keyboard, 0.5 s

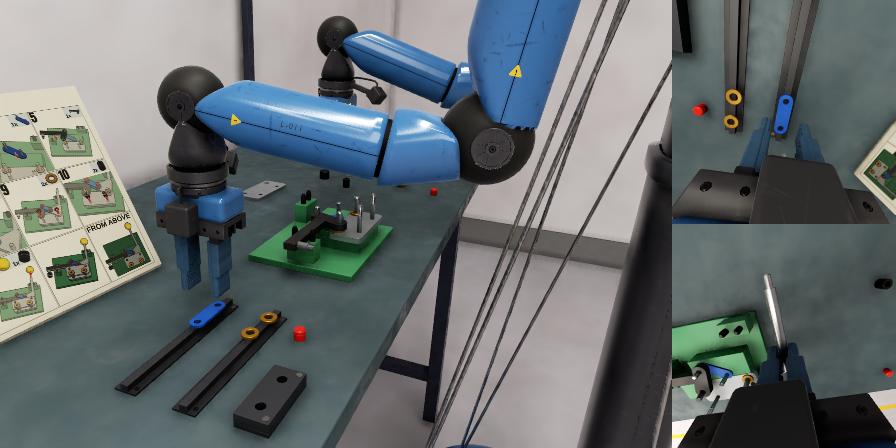R 5 265 1002, 0 100 0, 40 0 92, 11. L -156 318 589, 0 100 0, -93 0 38, 33. Base. Camera 379, 1 37 93, 100 -3 0

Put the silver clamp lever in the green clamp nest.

R> a25 r1 s52 x11
